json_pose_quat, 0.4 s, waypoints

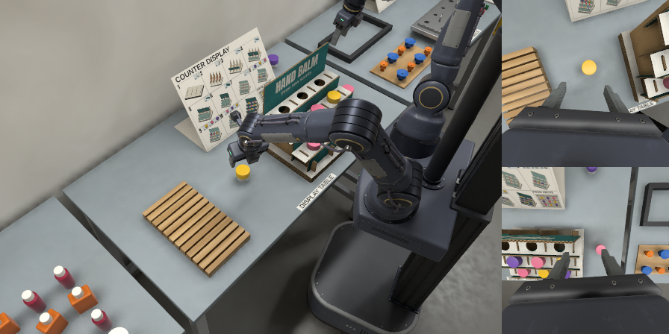R 425 -315 306, 20 -3 -98, -17 -99 -1, 61. L 506 246 179, 26 -24 -94, -62 -78 3, 73. Base. Camera 97 983 1183, 29 -56 -78, -89 -46 0
{"right": {"position": [0.425, -0.315, 0.306], "rotation": [0.005, 0.991, -0.084, 0.101], "gripper": 0.061}, "left": {"position": [0.506, 0.246, 0.179], "rotation": [0.074, 0.931, -0.320, 0.163], "gripper": 0.073}, "base": [0.000, 0.000, 0.000]}

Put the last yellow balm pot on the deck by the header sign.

{"right": {"position": [0.435, -0.336, 0.327], "rotation": [0.007, 0.992, -0.082, 0.100]}, "left": {"position": [0.530, 0.214, 0.124], "rotation": [0.102, 0.865, -0.456, 0.184]}, "base": [0.000, 0.000, 0.001]}
